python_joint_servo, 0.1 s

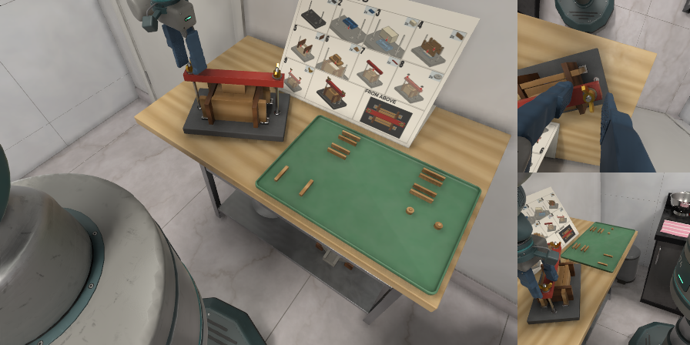R joints -19 49 96 0 35 34, 582 192 964, 0 0 -100, 26 97 0, 50. Torso joints 334. Camera 47 -293 1412, 53 29 -80, 43 -90 -5
arm.servo_j([-0.336, 0.852, 1.673, -0.006, 0.612, 0.598])
arm.gripper.move(0.050)
torso.move(0.334)

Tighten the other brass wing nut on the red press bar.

arm.servo_j([-0.344, 0.835, 1.712, -0.007, 0.591, 0.162])
